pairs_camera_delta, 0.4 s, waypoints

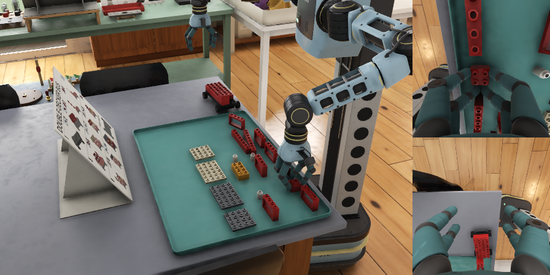R -22 -387 1760, 3 85 52, 95 -18 24, 80, tips 19 -48 131, 19 48 131, -19 48 131, -19 -48 131. L 240 118 1176, 4 85 52, -95 19 -24, 26, tips 19 19 131, 19 -24 132, -19 -10 131, -19 7 131. Base. Camera 1510, -3 -85 -52

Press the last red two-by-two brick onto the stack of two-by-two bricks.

R: position x=+0 y=+0 z=+0 grip=+1 index index_x=+0 index_y=+1 index_z=+0 middle middle_x=+0 middle_y=+0 middle_z=+0 ring ring_x=+0 ring_y=-1 ring_z=+0 | L: position x=+0 y=+1 z=+1 rotation rx=+0.1 ry=+0.0 rz=+0.0 grip=-8 thumb thumb_x=+0 thumb_y=-1 thumb_z=-1 index index_x=+0 index_y=+2 index_z=-1 middle middle_x=+0 middle_y=+5 middle_z=+0 ring ring_x=+0 ring_y=-3 ring_z=+0 | base forward=+0 left=+0 turn_left=+0.0
